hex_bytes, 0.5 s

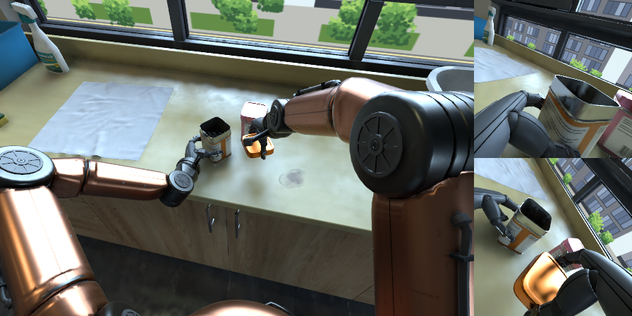R 59 531 505, -4 100 0, -28 -1 96, 77, tips 13 -4 104, 20 86 105, 6 85 105, -8 36 47. L -76 586 555, 73 34 59, 63 0 -78, 67, tips 13 0 105, 20 -80 105, 6 -80 105, -8 -37 47. Camera 1483, 0 76 65, 100 0 0

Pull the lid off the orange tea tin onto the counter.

7957A5AE980380F8C63C080080080080080080080080080080080080080080080080080080059D800800800800800800800800800800800800
